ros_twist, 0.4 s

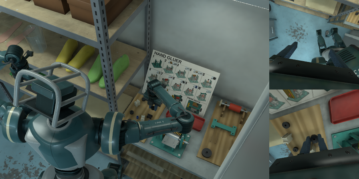R 423 -352 74, 0 0 -100, -40 -92 0, 25. L 229 221 432, 0 0 -100, -34 -94 0, 110. Base. Camera -501 -402 1421, 61 10 -79, 14 -99 -2

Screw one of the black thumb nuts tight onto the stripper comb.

right_twist: {linear: {x: -0.076, y: -0.111, z: 0.085}, angular: {x: 0.01, y: 0.00, z: -0.13}}
right_gripper: {position: 0.021}
left_twist: {linear: {x: 0.000, y: 0.000, z: 0.000}, angular: {x: 0.00, y: 0.00, z: 0.00}}
left_gripper: {position: 0.110}
cmd_vel: {linear: {x: 0.000, y: 0.000}, angular: {z: 0.000}}
